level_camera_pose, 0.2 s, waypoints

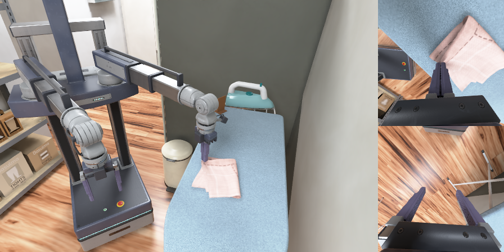R -276 595 498, 0 100 0, 89 0 45, 80. L 60 595 666, 0 100 0, 62 0 -79, 1. Camera 1509, 0 56 83, 100 0 0
R431649374500600500589500545080 L515649416500600500562500421001

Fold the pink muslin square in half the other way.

L514649418500600500556500417000
